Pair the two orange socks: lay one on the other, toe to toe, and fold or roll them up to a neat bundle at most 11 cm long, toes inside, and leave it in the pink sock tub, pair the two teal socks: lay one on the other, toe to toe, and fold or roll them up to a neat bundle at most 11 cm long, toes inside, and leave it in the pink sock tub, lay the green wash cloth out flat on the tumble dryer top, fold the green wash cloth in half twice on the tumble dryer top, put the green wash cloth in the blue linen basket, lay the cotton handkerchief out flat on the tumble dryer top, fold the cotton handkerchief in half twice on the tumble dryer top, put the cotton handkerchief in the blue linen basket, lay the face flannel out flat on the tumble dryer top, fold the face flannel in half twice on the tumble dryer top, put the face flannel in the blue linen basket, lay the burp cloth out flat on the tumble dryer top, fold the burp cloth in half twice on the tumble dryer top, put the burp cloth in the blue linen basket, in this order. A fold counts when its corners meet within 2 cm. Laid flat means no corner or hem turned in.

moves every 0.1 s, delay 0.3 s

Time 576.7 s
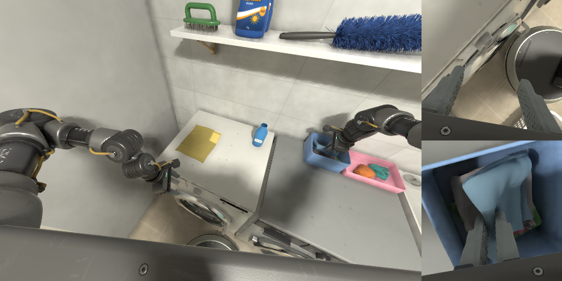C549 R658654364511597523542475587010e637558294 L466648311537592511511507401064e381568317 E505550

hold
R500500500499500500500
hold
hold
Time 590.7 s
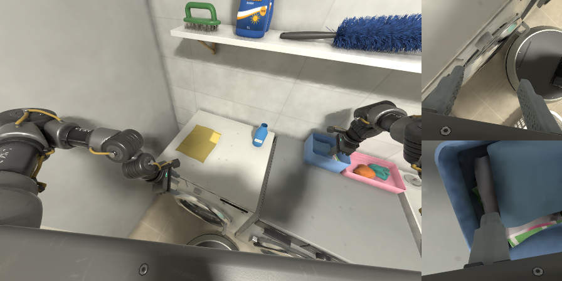C550 R658655356501600506543494590000e630561300 L466648311537592511511507401064e382568316 E505550

R499515500
R500509500
R501504501
R502501502
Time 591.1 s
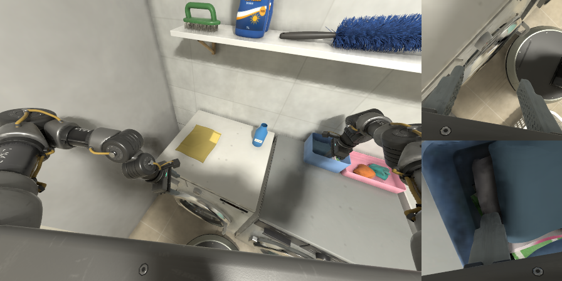C550 R658664356501600506543494590000e626569302 L466648311537592511511507401064e381568316 E505550

R502501504
R502500506
R503500506
R503500506
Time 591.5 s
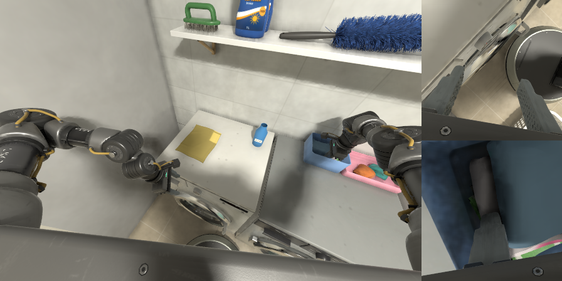C549 R658666357501600506543494590000e623572304 L466648311537592511511507401064e381568317 E505550

R502500505
R501499504
hold
hold
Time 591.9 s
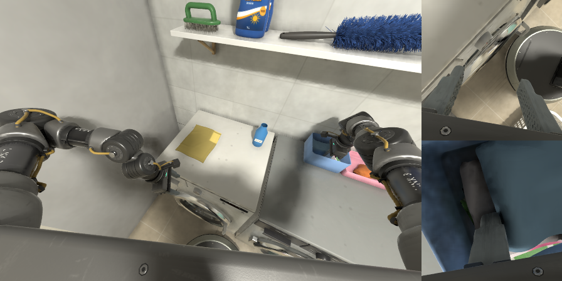C549 R659666360501600506543494590000e618576306 L466648311537592511511507401064e381568316 E505550

hold
R500498498
R499495497501500499514
R498490498501501499507
R497486499501500499511
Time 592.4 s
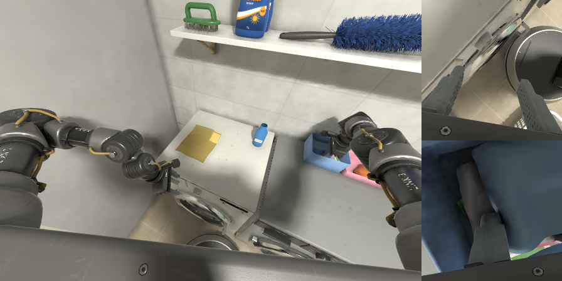C549 R660666360501600506543494590000e617578306 L466648311537592511511507401064e381568316 E505550

R497484500502500499500
R498484502503500499517
R499488503503500499500
R499491506504500498512
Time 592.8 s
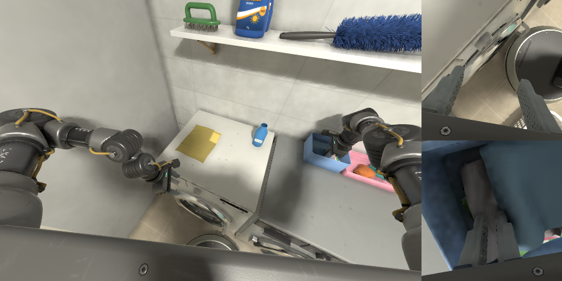C549 R659662360502600508543492590005e621572305 L466648311537592511511507401064e381568316 E505550

R499494509504500497500
R500497511504500497508
R500501509504500497500
R500503505504500498500
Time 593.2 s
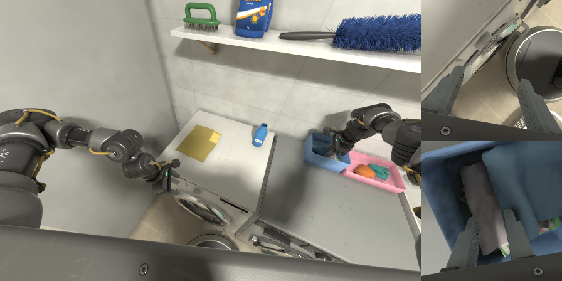C549 R658657361505599513543487589034e629565301 L466648311537592511511507401064e381568317 E505550

R500505502
R501507500
R500506500
R500505500
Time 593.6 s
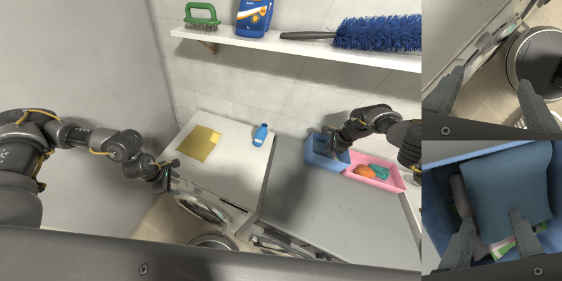C550 R658657365508598518542480588042e631565298 L466648311537592511511507401064e381568316 E505550

R500505500
R500507500
R500508500
R499508500
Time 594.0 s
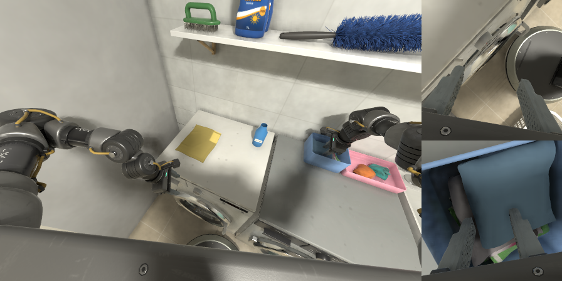C549 R658659365508598519542479588042e630566299 L466648311537592511511507401064e381568316 E505550

R500508500
R500507500
R500505500
R500504500
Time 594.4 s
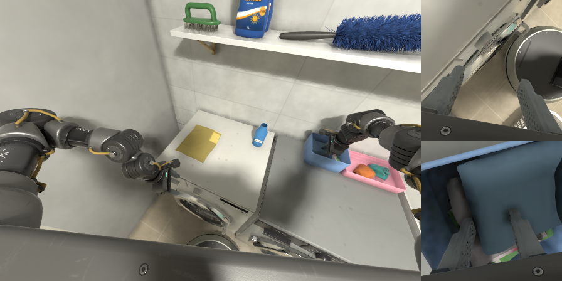C549 R658662365508598519542479588042e629569300 L466648311537592511511507401064e381568317 E505550

hold
hold
hold
R500500500500500499497
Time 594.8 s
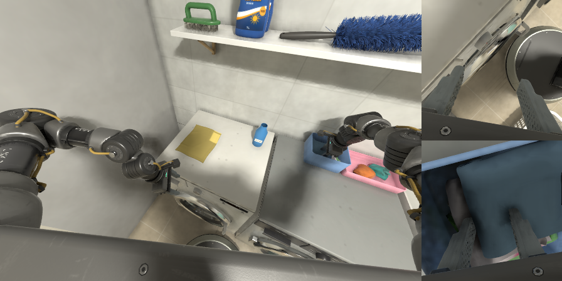C549 R658665365508598519542479588042e627571300 L466648311537592511511507401064e381568316 E505550

R500500501
R501500502501500500497
R501500502501500500500
R502500502502500499497
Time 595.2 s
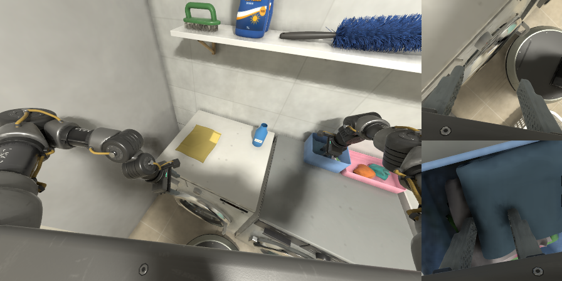C549 R658665365509598519542479588039e627571300 L466648311537592511511507401064e381568316 E505550

R501500503502500499500
R501500502502500499497
R501500502502500499500
R502500502503500499497
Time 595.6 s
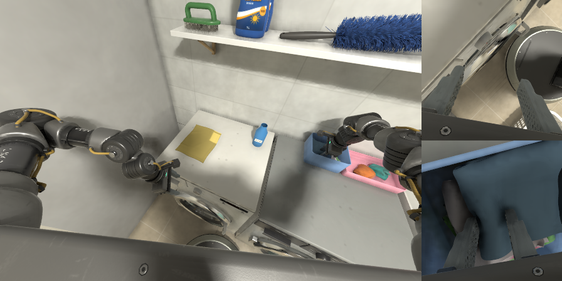C549 R659665366510597521542477588033e628571300 L466648311537592511511507401064e381568316 E505550

R501500502503500499500
R501499502501500499497
R501499502
R501499503500500500497
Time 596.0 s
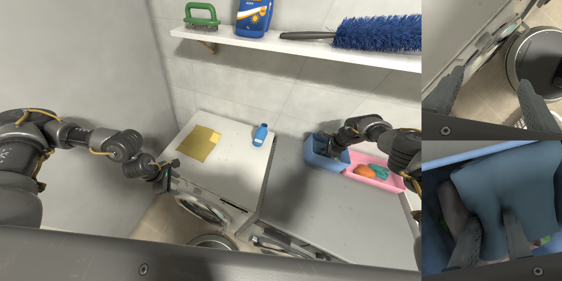C549 R660665367511596524541473587027e630571298 L466648311537592511511507401064e381568316 E505550

hold
R500500501500500500497
hold
R500500500500500500497
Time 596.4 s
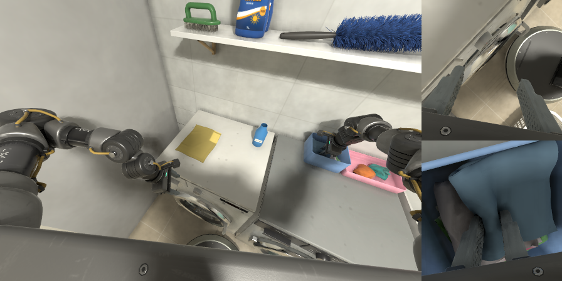C549 R660665368512596525541473587021e629571299 L466648311537592511511507401064e381568316 E505550

hold
R501500500500500500497
hold
R500500500500500500497
